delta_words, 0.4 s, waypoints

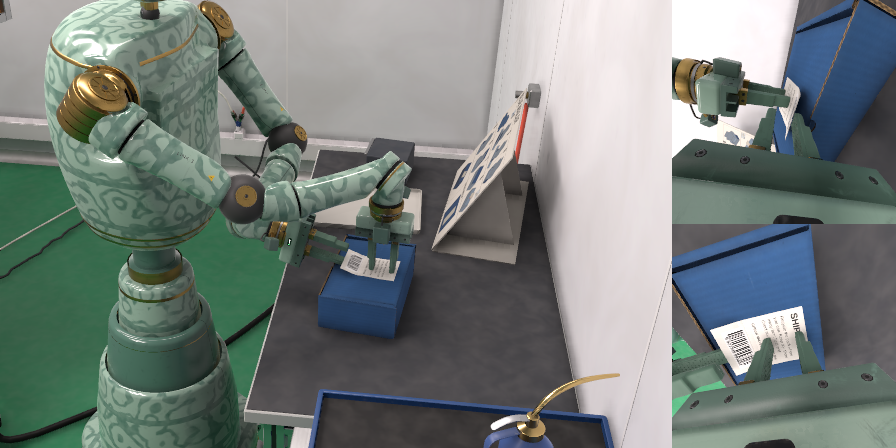R 123 973 1484, 0 100 0, 97 0 -25, 32. L 37 961 1506, 95 21 -24, -21 98 3, 24. Base. Camera 1912, 1 51 86, 100 -3 0

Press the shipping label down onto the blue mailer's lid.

R left 7 up 3 away 2 tipleft 1 open 1 L left 20 up 17 away 36 tipaway 0 open 16 B500500500
